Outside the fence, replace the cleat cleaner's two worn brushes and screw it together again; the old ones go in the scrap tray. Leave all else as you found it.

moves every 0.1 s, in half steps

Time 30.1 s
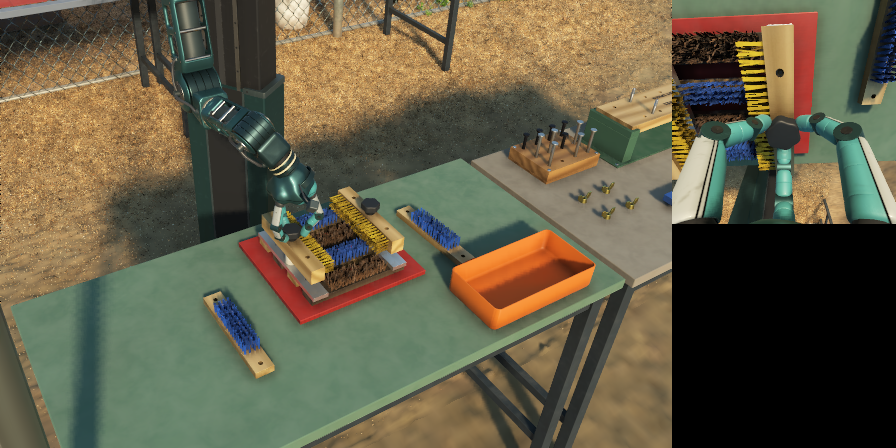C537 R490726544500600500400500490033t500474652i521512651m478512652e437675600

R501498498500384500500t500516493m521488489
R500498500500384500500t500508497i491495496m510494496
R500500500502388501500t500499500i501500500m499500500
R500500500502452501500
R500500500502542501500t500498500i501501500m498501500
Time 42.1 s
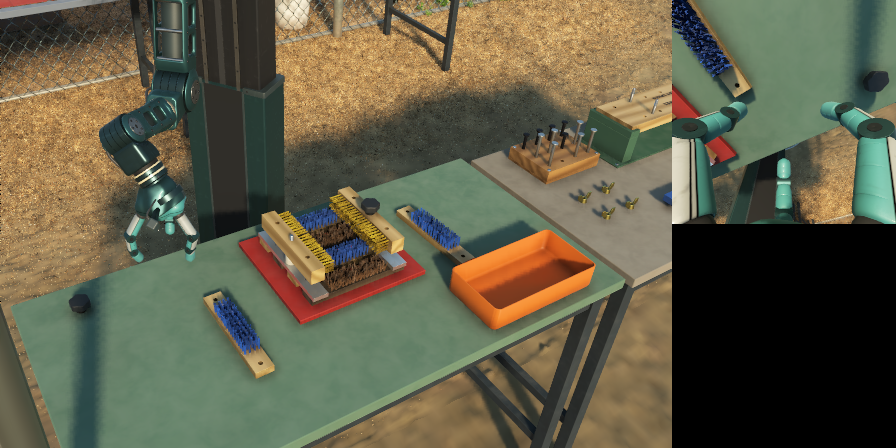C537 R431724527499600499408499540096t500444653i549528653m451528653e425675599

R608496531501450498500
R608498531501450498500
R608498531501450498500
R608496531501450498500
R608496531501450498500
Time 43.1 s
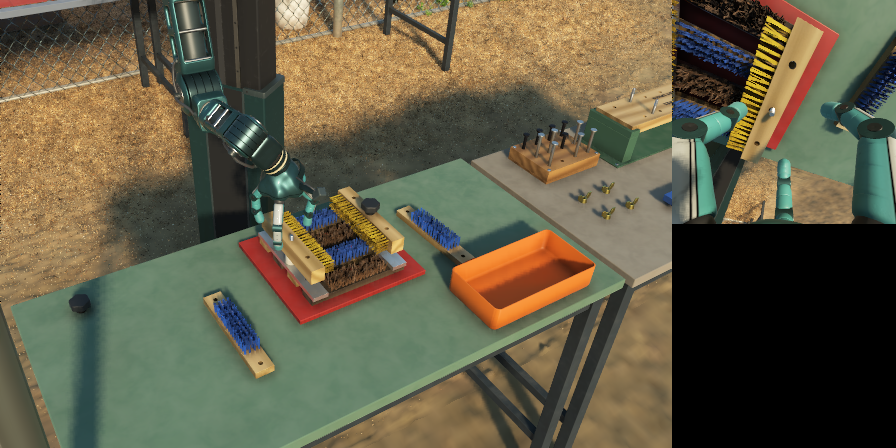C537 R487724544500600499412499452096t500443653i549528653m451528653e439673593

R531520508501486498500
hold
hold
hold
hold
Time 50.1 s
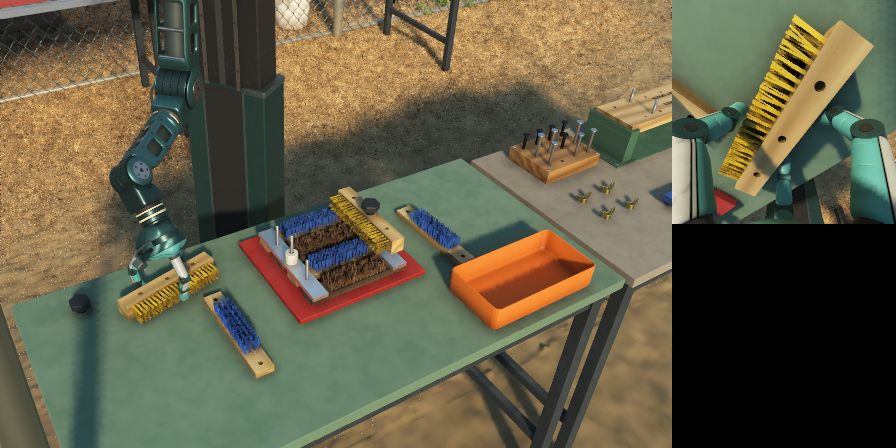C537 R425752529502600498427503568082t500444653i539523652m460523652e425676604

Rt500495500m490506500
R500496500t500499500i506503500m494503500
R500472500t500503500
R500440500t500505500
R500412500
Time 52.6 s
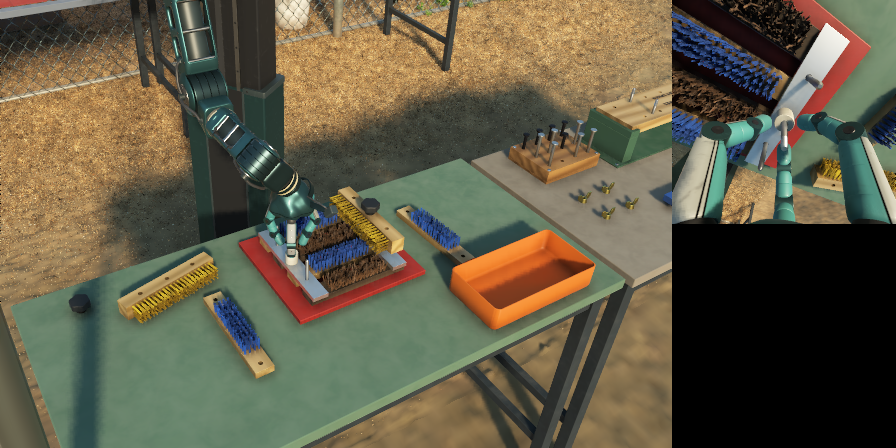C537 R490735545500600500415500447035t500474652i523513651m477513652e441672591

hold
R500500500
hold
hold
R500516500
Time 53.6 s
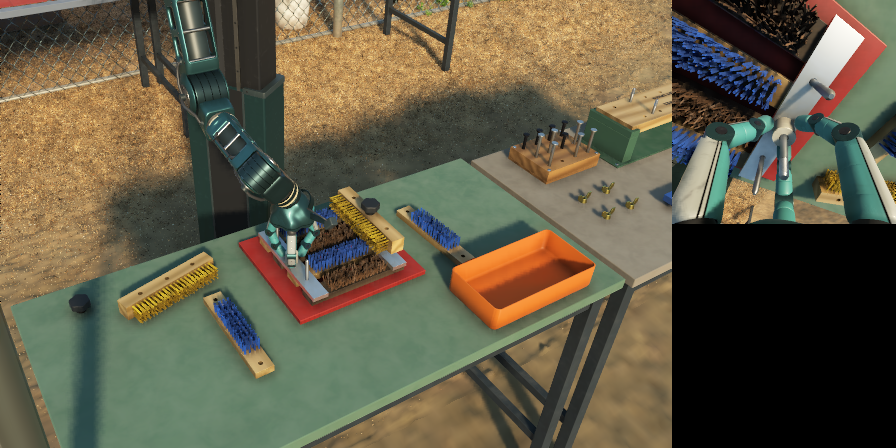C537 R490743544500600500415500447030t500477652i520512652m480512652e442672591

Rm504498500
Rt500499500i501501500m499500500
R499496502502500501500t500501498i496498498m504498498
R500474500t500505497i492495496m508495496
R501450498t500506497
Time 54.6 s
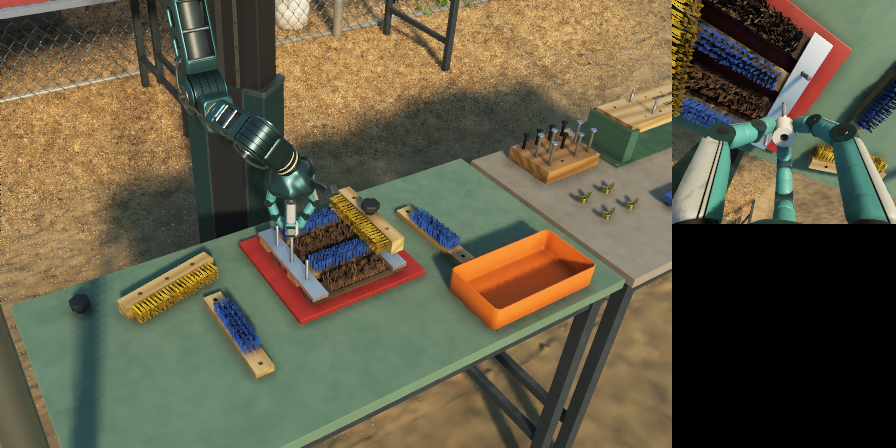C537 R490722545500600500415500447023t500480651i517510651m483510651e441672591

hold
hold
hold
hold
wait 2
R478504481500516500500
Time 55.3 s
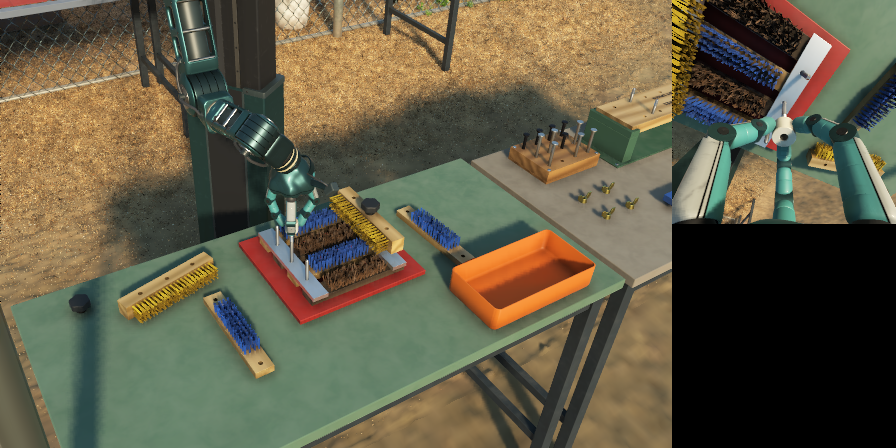C537 R490722545500600500415500447023t500480651i517510651m483510651e441672591

R452508458500534500500
R434510442500548500500
R426512437500554500500
R421512433498556499500
R421512433497556501500
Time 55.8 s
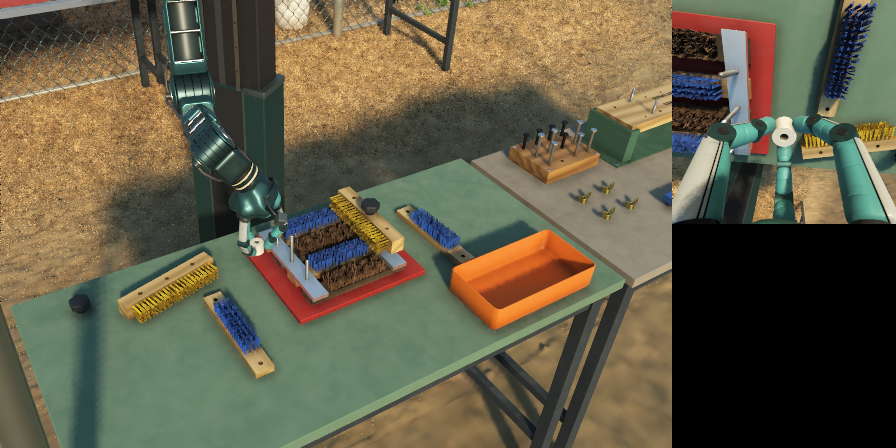C537 R471725528501600500400501492023t500480651i517510651m483510651e435673590

R423512434499556502500
R423512434499556502500
R424510432497556501500
R423512434498554499500
R421514433500554500500
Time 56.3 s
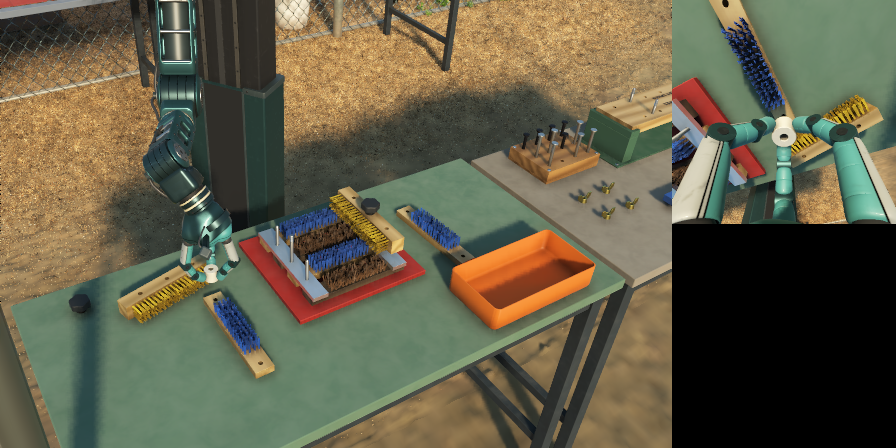C537 R453728512501600500407501537023t500480651i517510651m483510651e430671584

R425524434499554502500
R441550447499544502500
R462578466497528501500
R481592484497514501500
R495588496
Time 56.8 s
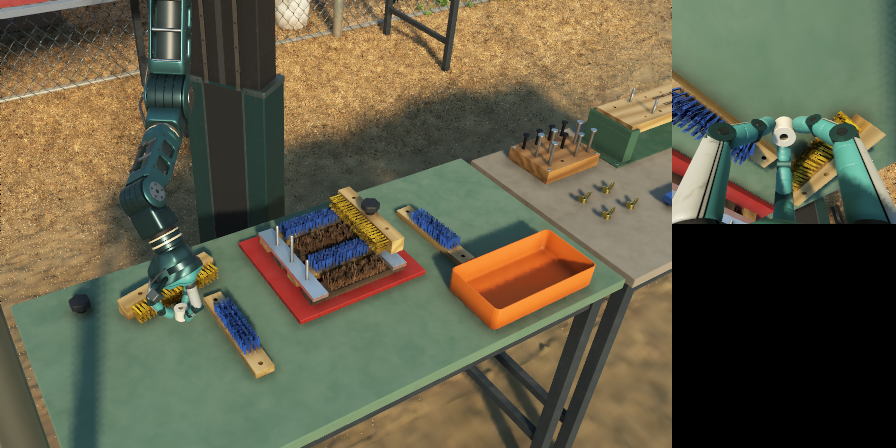C537 R439743500501600500425500566023t500480651i517510651m483510651e427667575

R502564501
R502538501t500505498i494496497m506496497
R502518501t500502499i498499499m502499499
R502508501t500499500i501500500m499500500
Rt500498500i501501500m499501500
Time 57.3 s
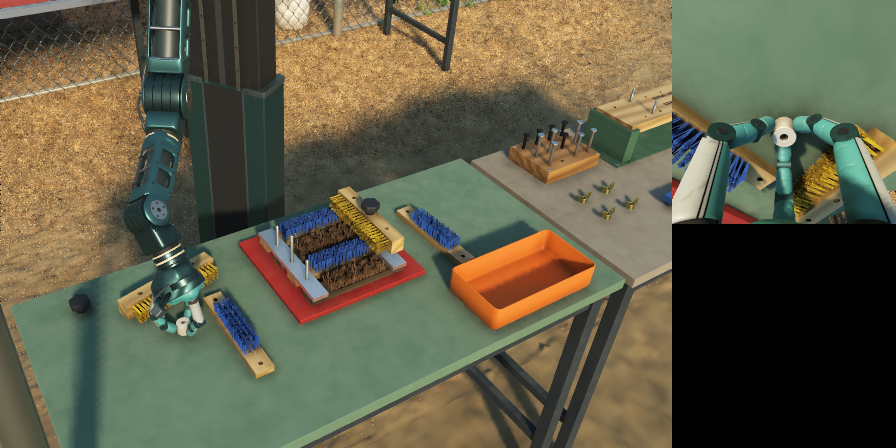C537 R439753500500600500425501566026t500479652i519511652m482511652e427665570

Rt500498500i502501500m498501500
Rt500498500i502501500m498501500
R500500500t500497500i503501500m497501500
R500494500t500497500m497502500
R503468503500498500500t500497501i502501501
R510442508500492500500t500496501i503502501m496502501
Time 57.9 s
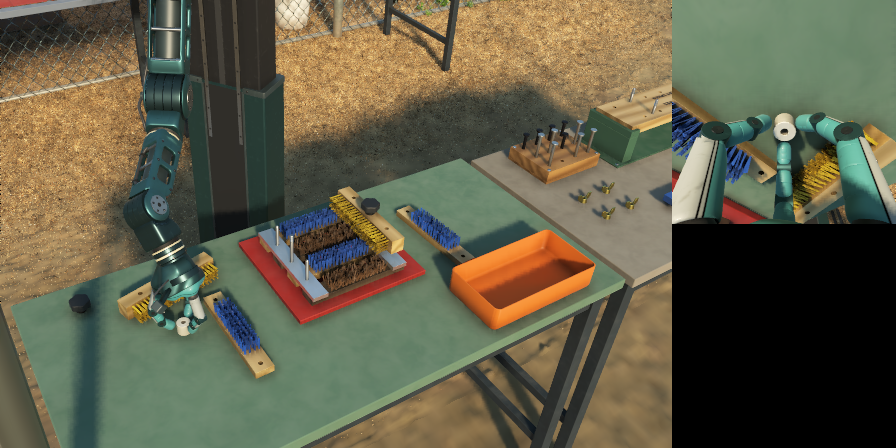C537 R439749500500600499424501565035t500474652i522513652m478513652e427666573

R530432527500478500500t500491501i508505501m492505501
R549434545502464501500t500487500i512507500m488507500
R566448558502454501500t500489500m490506500
R572462562502448501500i507504500
R575470566503444499500
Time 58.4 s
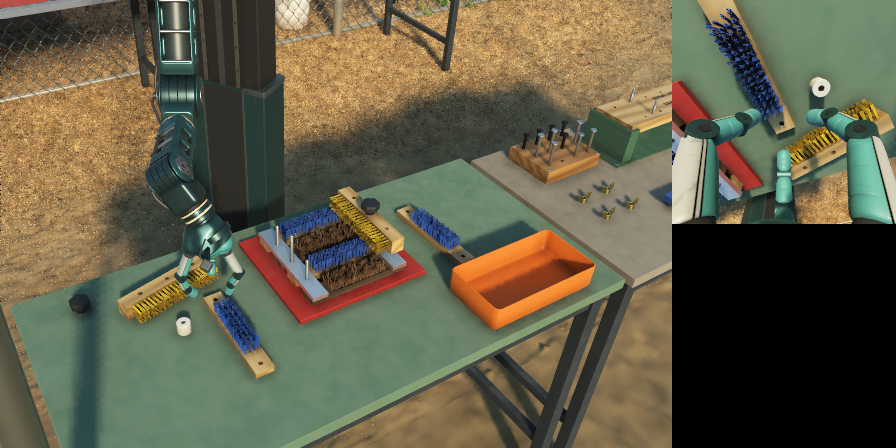C537 R454734514500600499405500533062t500460653i534520652m466520652e430671584

R574470563501444498500
R574470563501446498500
R573470565503446499500
R574470563502446501500
R574472563502446501500
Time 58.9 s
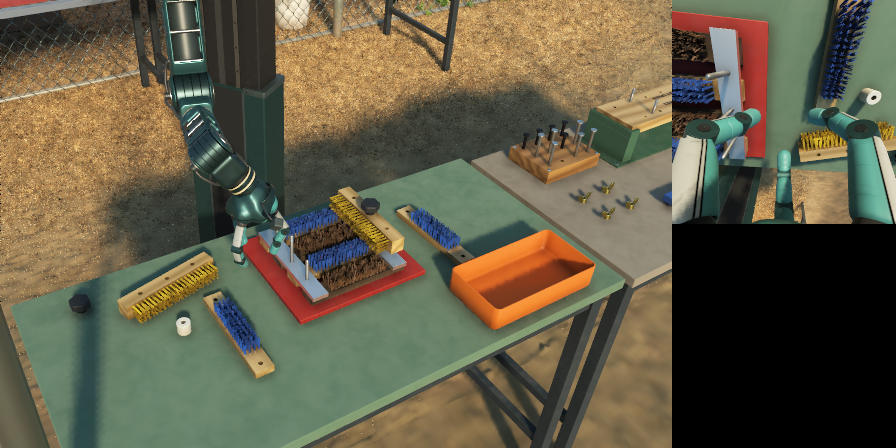C537 R474726531500600499402500483063t500460653i535520653m466520652e435673590

R574474563503446499500
R571484560501448498500
R557522548501458498500
R538562534503470499500
R519576518
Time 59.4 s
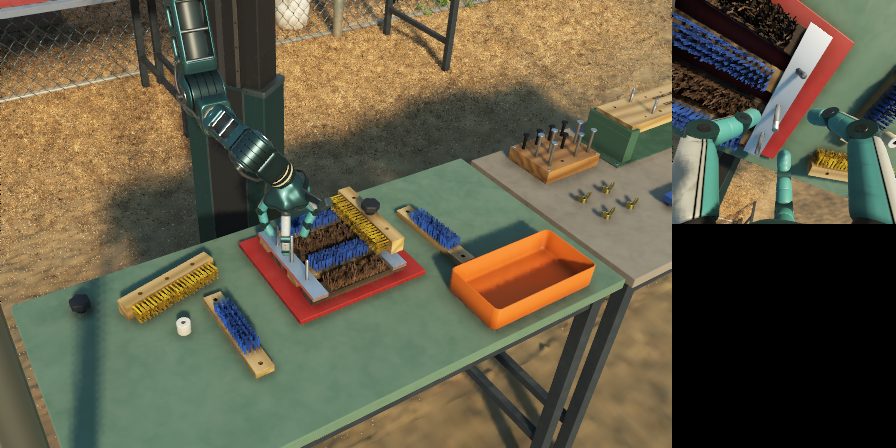C537 R488732544500600500415500447063t500460653i535520653m466520652e440672591

R507568505500496500500
R501540498
R498514499
hold
hold
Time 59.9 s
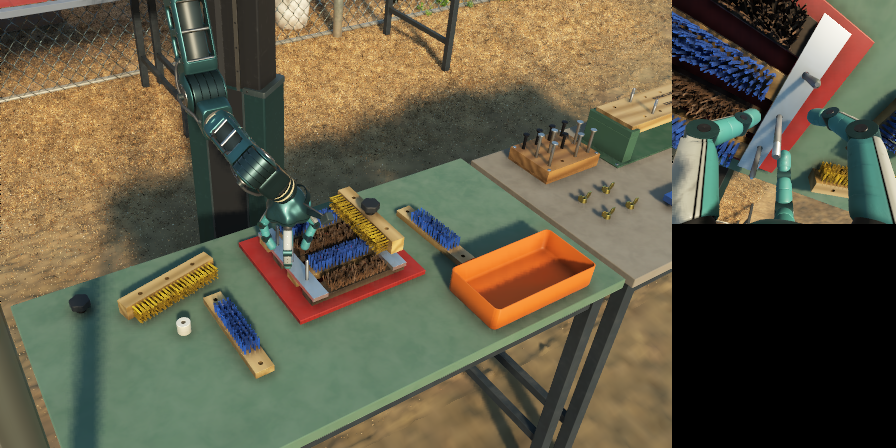C537 R488739544500600500415500447063t500460653i535520653m466520652e441672591

hold
hold
hold
R501512498
R503526499
R502532501
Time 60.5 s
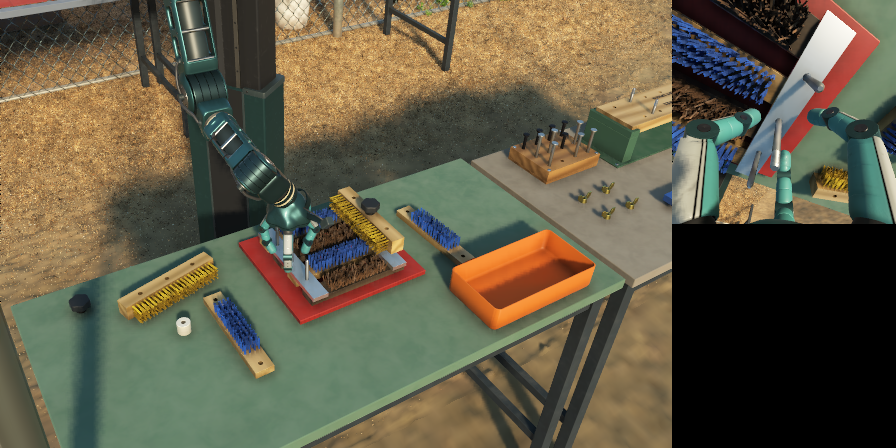C537 R489743544500600500415500447063t500460653i535520653m466520652e441672590

R500530500t500503500i497499500m502499500
R500526500t500509500i493496500m507496500
R500522500t500502500i497499500m502499500
R500512500t500507498i491495498m509495498
Rt500511496i485491495m515491495
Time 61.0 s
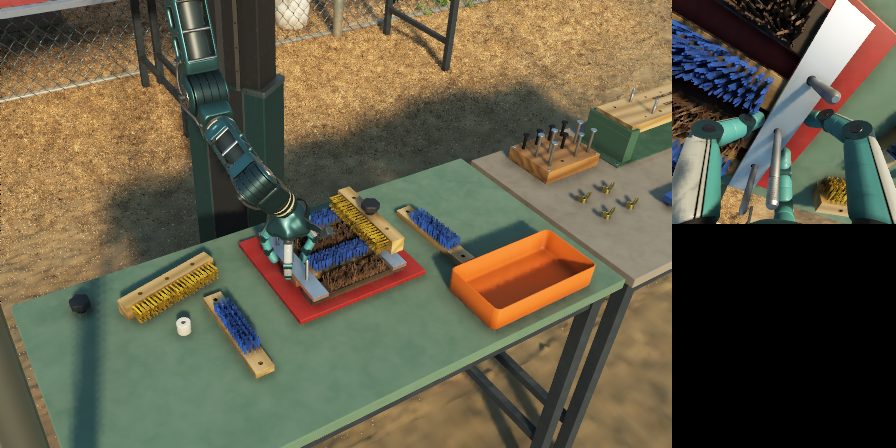C537 R489748544500600500415500447049t500466652i528516652m472516652e442671589

Rt500517495i479488492m520488492
Rt500516495i484490493m516491494
Rt500518494i486492494
Rt500517495i486492494m514492494
hold
hold
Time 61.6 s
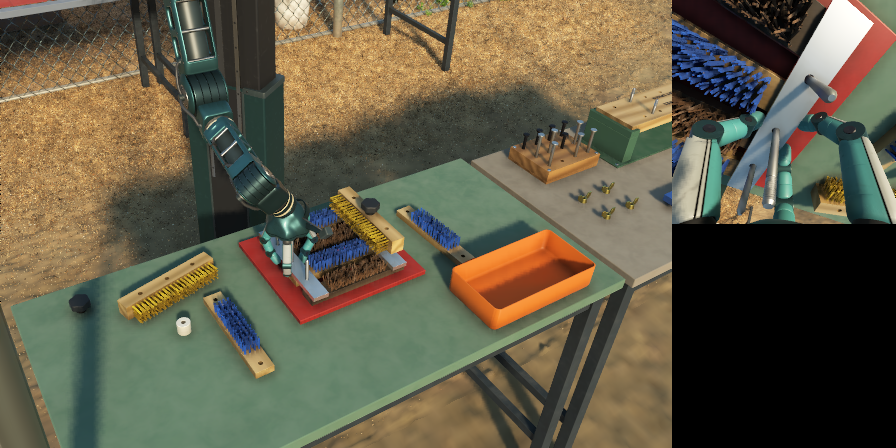C537 R488748543500600500415500447040t500466652i522513650m478513650e442671589

R502494501501500498500
R502484501501500496500
R502462501501500496500
R504440501
R503426503
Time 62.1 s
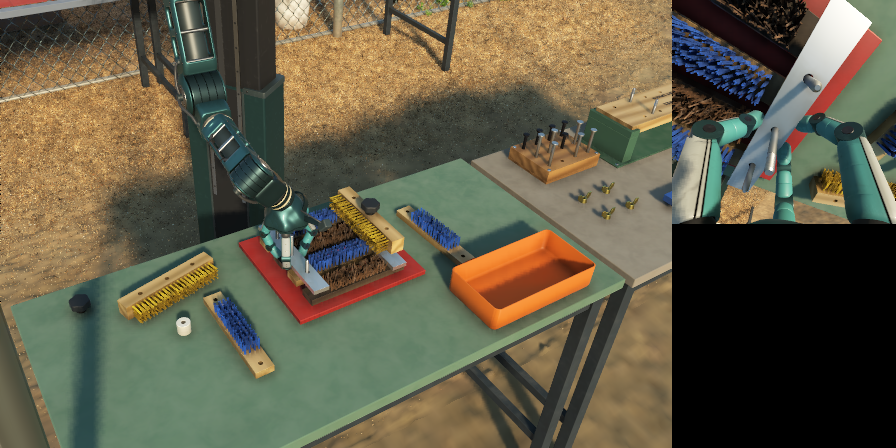C537 R488741543502600501415502447038t500465653i520512650m480512650e441672590

R503422503
R504424501
R504434501
R504458501i490494495m510494495
hold
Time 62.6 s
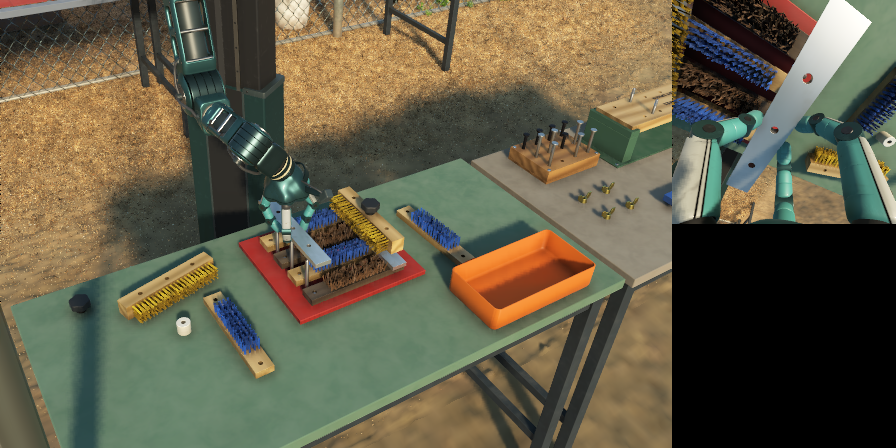C537 R488725543502600501415502447037t500464653i520511650m481511649e440672591

hold
R500496500
hold
hold
Rt500518494i491495496m509495496
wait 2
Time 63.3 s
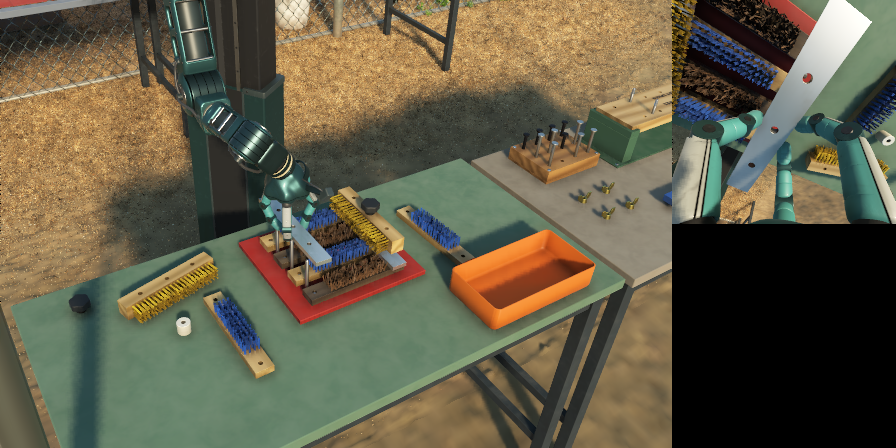C537 R488724543502600501415502447037t500464653i520511650m481511649e440672591

R476492495500514500500
R452488492501528498500
R429498490501540498500
R415510486501546498500
R409516486500550500500
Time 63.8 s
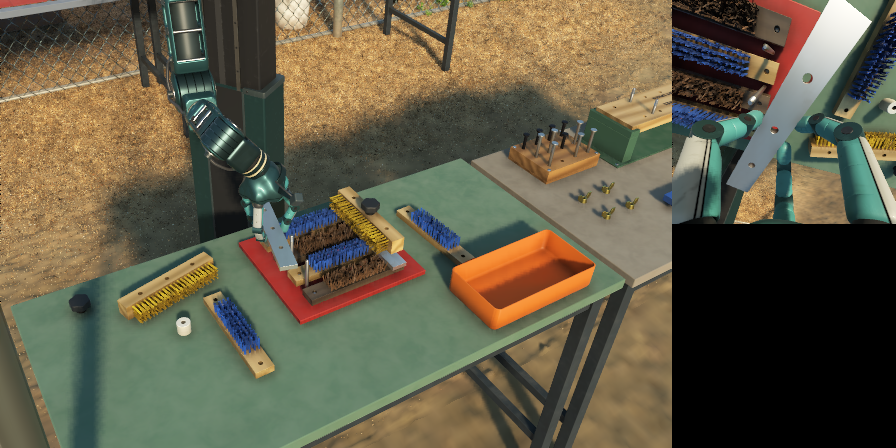C537 R475724541503600501404504471037t500464653i520511650m481511649e434675597

R411518485500552500500
R411518485500552500500
R411518485501552498500
R411518485500550500500
R411518485500550500500
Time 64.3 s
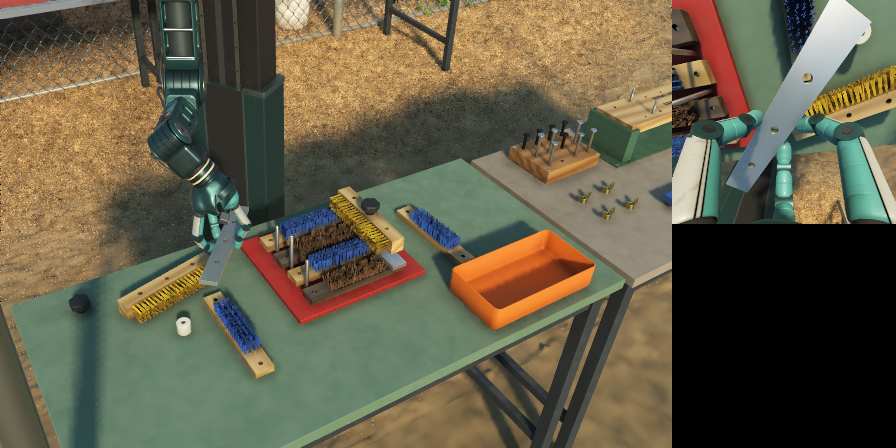C537 R453729537505600500401505514037t500464653i519511650m481511649e428676606

R409518486498552499500
R409518486498552499500
R411524485500550500500
R418530485500548500500
R440540490499534502500
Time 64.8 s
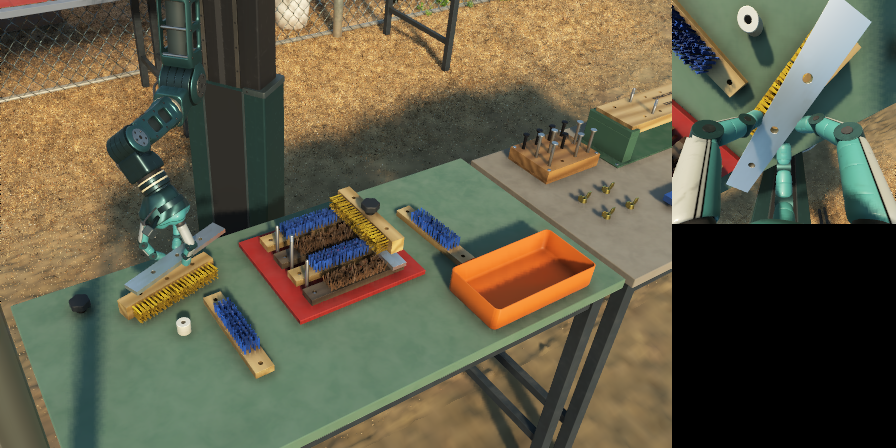C537 R427736533506600497421506561037t500464653i519511650m481511649e426676609

R466546493499520502500
R486532497
hold
hold
hold
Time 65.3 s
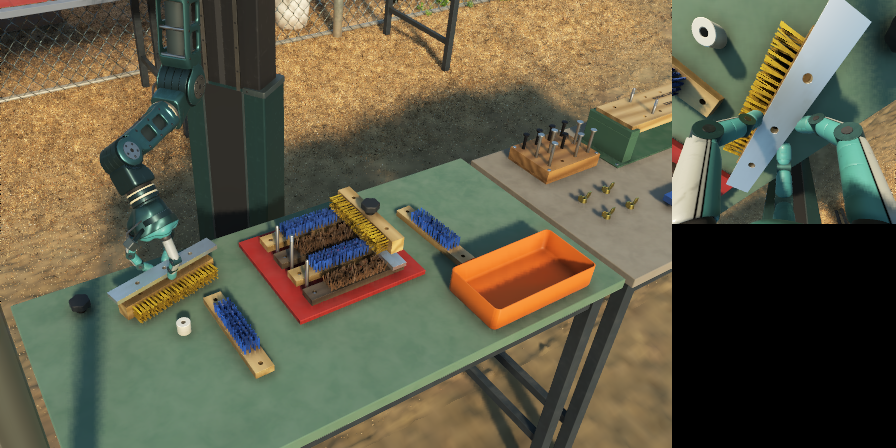C537 R423742532505600496427506568037t500464653i519511650m481511649e426676609

R502508501
R500518500
R500518500
R500514500m508495496
R503508499t500512496i497498499m503499499
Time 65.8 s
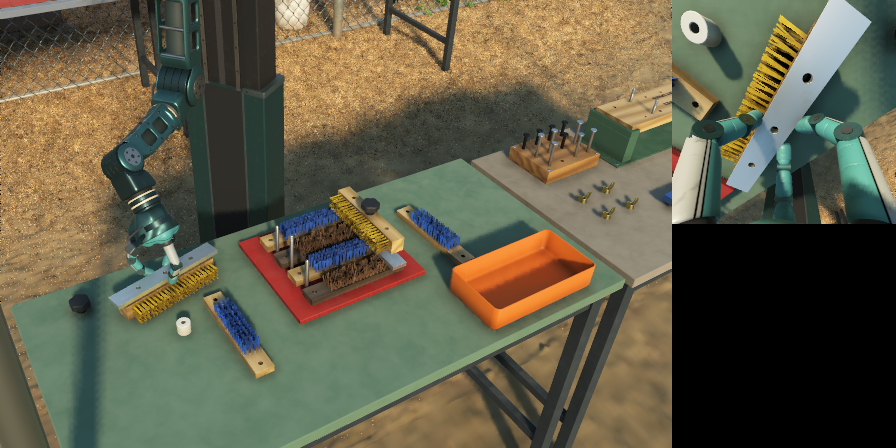C537 R423746532504600496427506568037t500464653i519511650m481511649e426676608

Rt500501499i509505502m491505502
Rt500494499i517510503m484510503
Rt500493500i518510503m482510503
Rt500493500i514508501m486508502
R503500499t500497500i505503500m495503500
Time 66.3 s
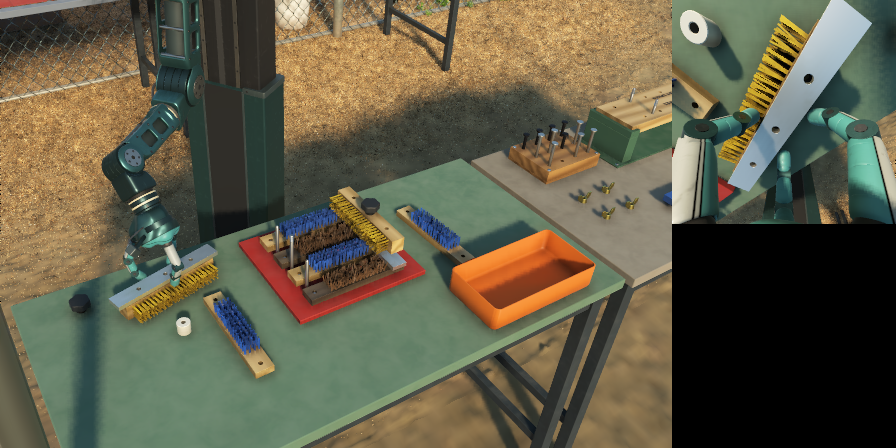C537 R423746532505600496427506568068t500458653i537521653m463521653e426676608

R503494499
R500468500i499499500
R503440503
R524424509500498500500
R551426518500494500500t500503500i498499500m502499500
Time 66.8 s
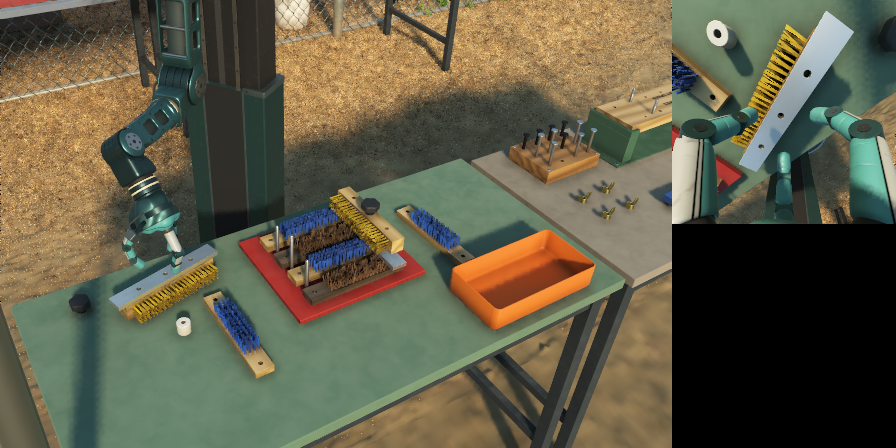C537 R425736532505600496426506567070t500457652i537522653m463522652e427676610

R577448528502490501500t500505500i496497500m507496500
R595472532502488501500m508495500
R602484535502486501500t500505500i496497500m504498500
R602488535502486501500t500505500i495497500m504498500
R600488535500486500500t500505500
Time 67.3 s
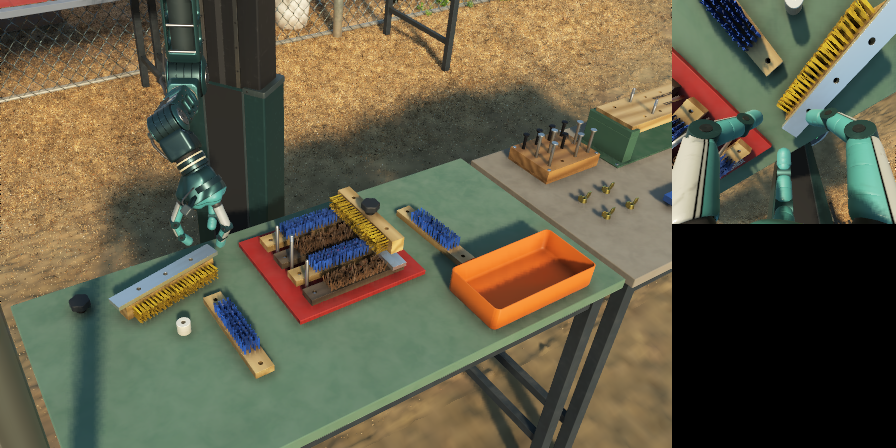C537 R449727541503600497419504559056t500464652i532519653m469518652e427676618

R600488536500486500500t500502499i496498499m504498499
R601488537500486500500t500507498i490494497m510494497
R602486535502488501500t500502500i497498500m502499500
R602486535503488499500t500505499i494496498m505497498
R602488535501486498500t500497502i504502502m495503502
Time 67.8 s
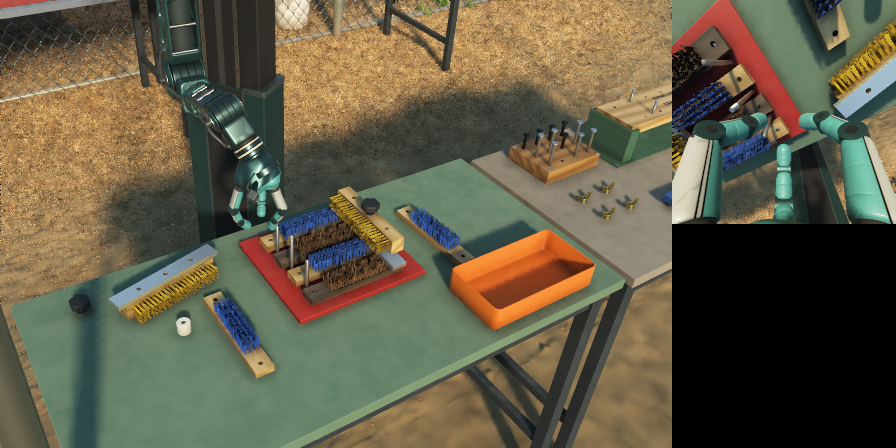C537 R473724550502600498413503550042t500469651i525514651m476514651e426676616

R602488535500486500500t500497501i504502501
R600486535502486501500
R600486535502486501500
R602486535502486501500
R601488537502488501500
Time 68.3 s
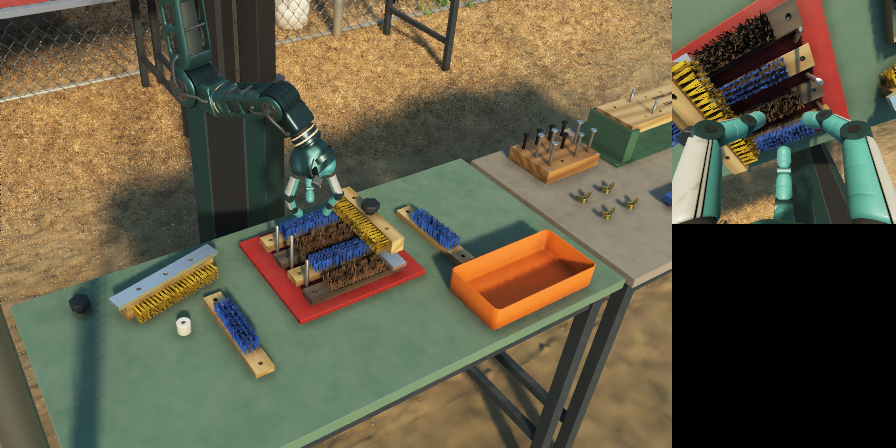C537 R503720560501600499407501537049t500467653i529516652m472516652e436676608

R600488536501488498500
R602486535501486498500
R598488534502486501500
R581500529502490501500
R560510521500492500500
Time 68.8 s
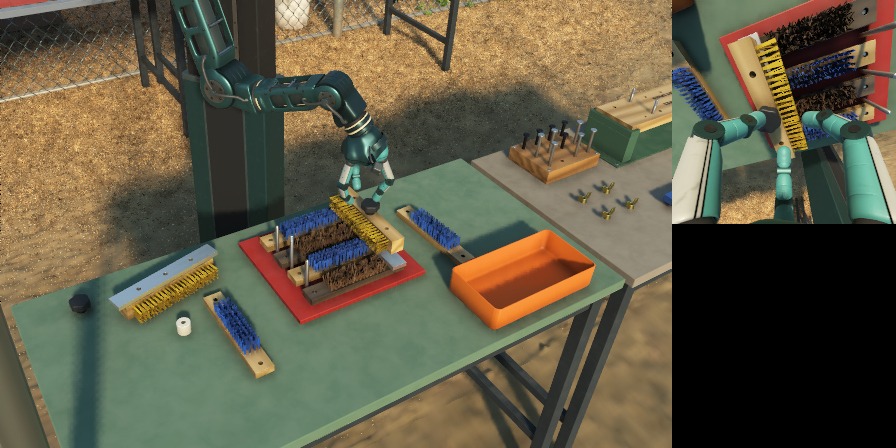C537 R528718570500600500404500526049t500467653i529517652m472516652e453672602

R532510510
hold
hold
hold
hold
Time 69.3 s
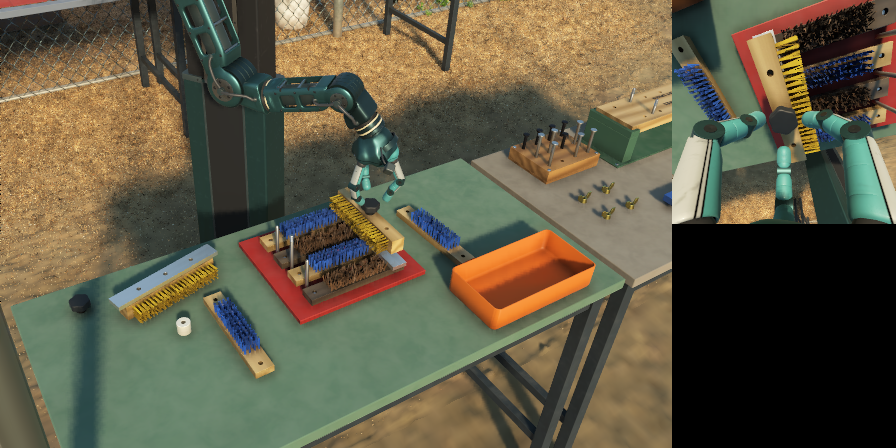C537 R532719571500600500403500524049t500467653i529517652m472516652e456671602

hold
hold
R500516500
R500530500t500503500i498499500m502499500
R499534502t500509500i493496500m504497500
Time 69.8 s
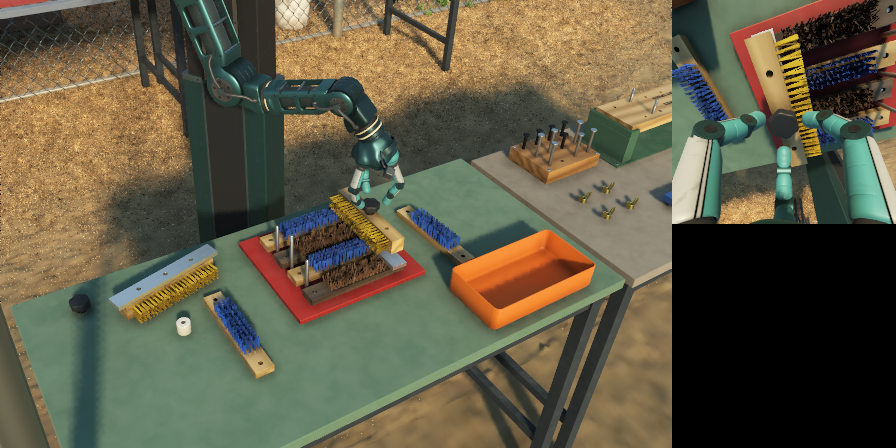C537 R533722571500600500403500525049t500467653i528516652m472516653e455671602

R500528500t500507500i491495500
R500518500t500505500i496498500m504497500
R500506500i496498500m504497500
Rt500501500i501500500m504497500
Rt500506498i492495497m507496497
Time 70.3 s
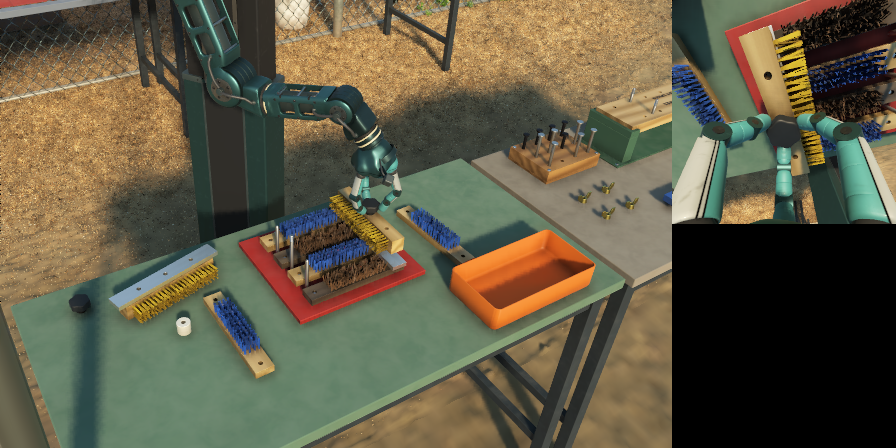C537 R533726571500600500403500525036t500474653i523513653m477513653e455671602

R500500500500492500500t500516493i480489490m518490491
R500500500500456500500t500522489i473484484m525486485
R500500500502418501500
R500500500502398501500t500523489i472484483m526485484
R500500500500390500500t500525488i470482480m529483482
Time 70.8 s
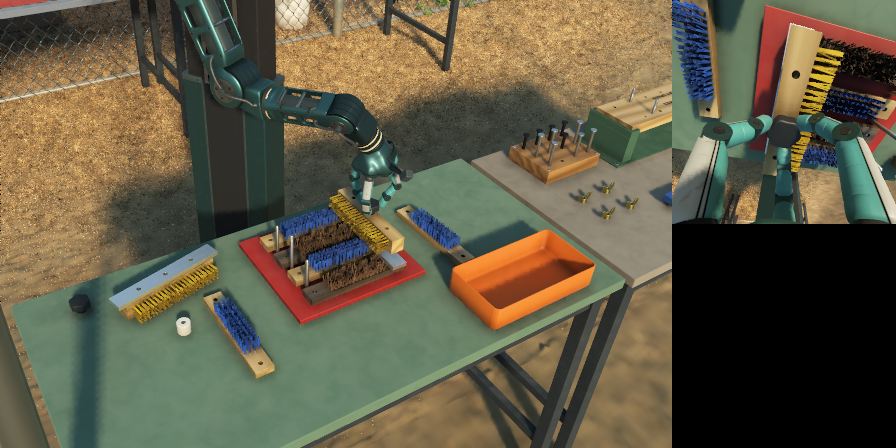C537 R533726571499600500406499466032t500476652i521512652m479512652e458669598

R500500500501388498500t500526487i469482479m530483481
R500500500503388499500
R500500500502388501500
R500500500500390500500t500524488i472483482m527484483
R500500500500390500500t500520490i475485485m524486486
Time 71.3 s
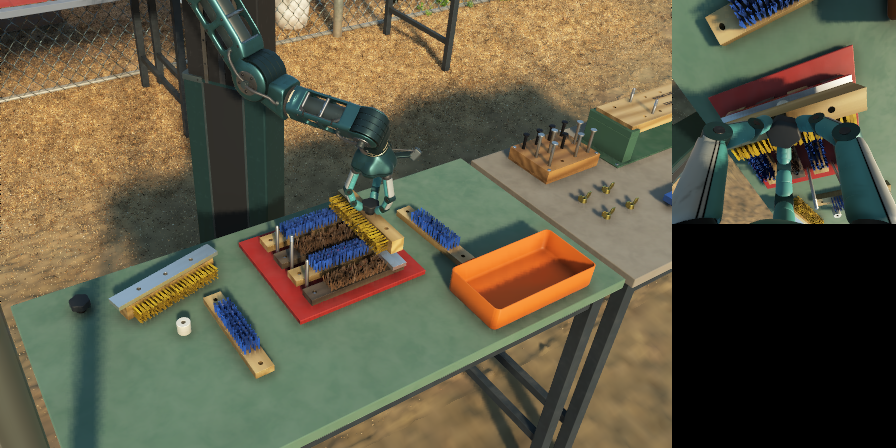C537 R533726571500600500480500402032t500476652i521512652m479512652e471660588

R500500500499388502500t500516494i481488490m518489491
R501500498499388502500t500506498i492495497m507496497
R500500500500400500500t500499500i500500501m500500501
R498500499502472501500i501500500m499500500
R498500499500556500500t500499500i501501500m499501500
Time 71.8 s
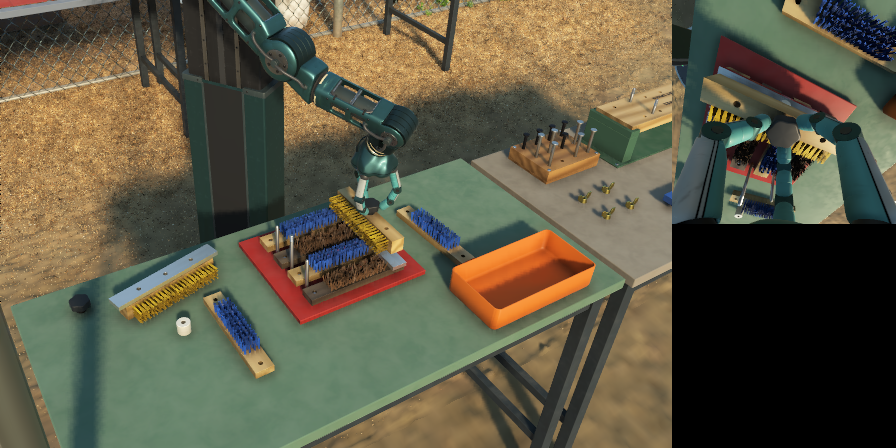C537 R533726571500600500547500412036t500473652i522513653m477513653e486646584

R498502499500600500500t500499499i502501499m499501499
R498500499500612500500t500498499m498501499
R500500500500612500500i501501499
R502500501501612498500
R501500503501612498500
